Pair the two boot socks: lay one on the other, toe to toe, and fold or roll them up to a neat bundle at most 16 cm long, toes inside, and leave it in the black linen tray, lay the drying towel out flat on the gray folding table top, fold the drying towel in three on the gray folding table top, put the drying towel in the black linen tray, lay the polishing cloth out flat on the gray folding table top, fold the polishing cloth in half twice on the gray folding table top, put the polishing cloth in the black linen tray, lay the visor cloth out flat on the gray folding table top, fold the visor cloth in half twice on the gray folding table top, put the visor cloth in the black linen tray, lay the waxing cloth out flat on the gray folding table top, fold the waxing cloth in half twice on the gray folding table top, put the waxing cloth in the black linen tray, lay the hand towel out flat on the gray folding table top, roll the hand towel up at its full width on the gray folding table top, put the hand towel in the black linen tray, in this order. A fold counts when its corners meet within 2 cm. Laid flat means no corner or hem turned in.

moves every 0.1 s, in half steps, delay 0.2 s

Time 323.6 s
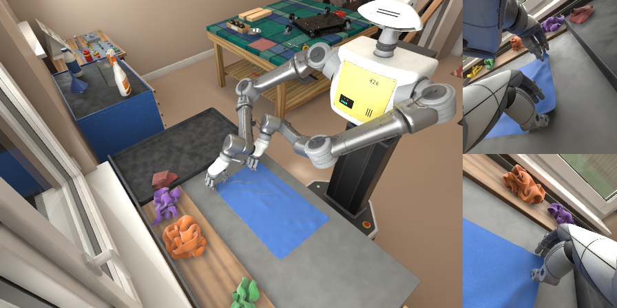C547 R467761447499600503414500448034t514525634i525576635m507576635r489577632e509694545 L511758479496600501555501583035t514475634i525424636m506424635r489423631e573688425

R499488502 L500488507
R492478504 L498476516
R485464507 L498466520e490480518
R483458510 L498460520e482466515
R485458511 L498460516e479458509
R489464509 L503464510500504500500
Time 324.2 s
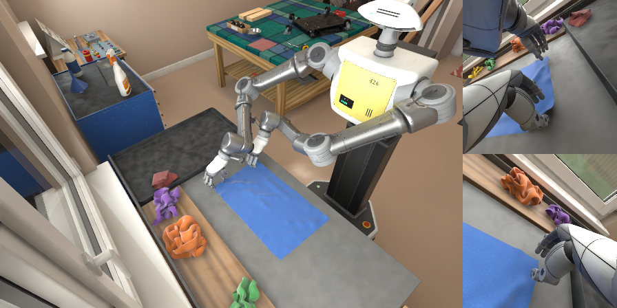C547 R465757447499600503414500448034t514525634i525576635m507576635r489577632e508691546 L510754482496600501555501583035t514475634i525424636m506424635r489423631e572686427

R492470511500496500500 L507468497502516501500
R494476513500492500500 L510474485503526502500
R495478514500490500500 L515476469505530503500e496476426
R500478514500490500500 L523478457504532501500
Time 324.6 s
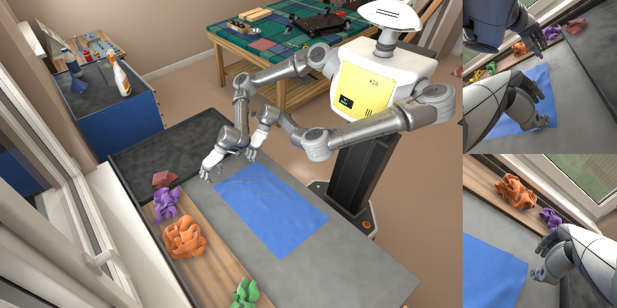C547 R462750450499600502415500447034t514525634i525576635m507576635r489577632e506686549 L510747484496600501559501580035t514475634i525424636m506424635r489423631e568680425

R501480516500490500500 L532476444504532501500
R500482517500492500500 L539476437504530501500
R502482518500490500500 L542476427503530502500
R503482520500490500500 L544478421503532502500
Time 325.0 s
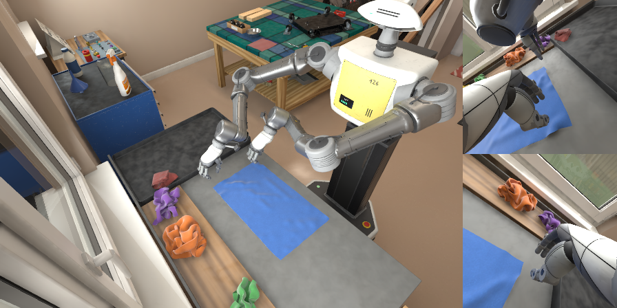C547 R461746453499600502419500441034t514525634i525576635m507576635r489577632e505682553 L514742476495600505576501565035t514475634i525424636m506424635r489423631e569675408

R502484518500492500500 L545482415504532501500
R503484517500492500500 L548484411504532501500
R504486515500490500500 L549486410504532501500
R504488515500490500500 L551488411504532501500e574464388
